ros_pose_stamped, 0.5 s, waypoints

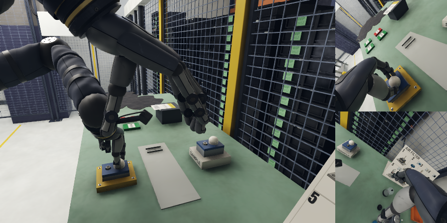R 571 -69 285, 0 0 -100, 100 0 0, 96, tips 15 -12 123, 21 106 124, 4 106 125, -13 107 122, -28 104 102. L 512 200 59, 0 0 -100, -14 -99 0, 24, tips 15 -28 124, 24 -66 125, 7 -66 125, -10 -40 62, -21 -40 56. Camera 532 -312 390, 23 91 -34, 97 -25 0
right_pose: {position: {x: 0.5714, y: -0.0690, z: 0.2850}, orientation: {x: -0.707, y: -0.707, z: 0.000, w: 0.000}}
right_gripper: {position: 0.0960}
right_thumb: {thumb_x: 0.0149, thumb_y: -0.0120, thumb_z: 0.1231}
right_index: {index_x: 0.0211, index_y: 0.1056, index_z: 0.1242}
right_middle: {middle_x: 0.0039, middle_y: 0.1063, middle_z: 0.1253}
right_ring: {ring_x: -0.0126, ring_y: 0.1067, ring_z: 0.1216}
right_little: {little_x: -0.0282, little_y: 0.1043, little_z: 0.1022}
left_pose: {position: {x: 0.5123, y: 0.2003, z: 0.0589}, orientation: {x: -0.998, y: 0.068, z: 0.000, w: 0.000}}
left_gripper: {position: 0.0236}
left_thumb: {thumb_x: 0.0150, thumb_y: -0.0276, thumb_z: 0.1241}
left_index: {index_x: 0.0238, index_y: -0.0660, index_z: 0.1253}
left_middle: {middle_x: 0.0065, middle_y: -0.0664, middle_z: 0.1246}
left_ring: {ring_x: -0.0096, ring_y: -0.0400, ring_z: 0.0621}
left_little: {little_x: -0.0208, little_y: -0.0397, little_z: 0.0556}

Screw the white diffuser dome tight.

right_pose: {position: {x: 0.5712, y: -0.0686, z: 0.2849}, orientation: {x: -0.707, y: -0.707, z: 0.000, w: 0.000}}
left_pose: {position: {x: 0.5114, y: 0.2011, z: 0.0576}, orientation: {x: -0.820, y: 0.572, z: 0.002, w: -0.001}}
left_gripper: {position: 0.0082}
left_thumb: {thumb_x: 0.0162, thumb_y: -0.0437, thumb_z: 0.1201}
left_index: {index_x: 0.0228, index_y: -0.0570, index_z: 0.1233}
left_middle: {middle_x: 0.0058, middle_y: -0.0592, middle_z: 0.1224}
left_ring: {ring_x: -0.0095, ring_y: -0.0409, ring_z: 0.0568}
left_little: {little_x: -0.0210, little_y: -0.0407, little_z: 0.0518}
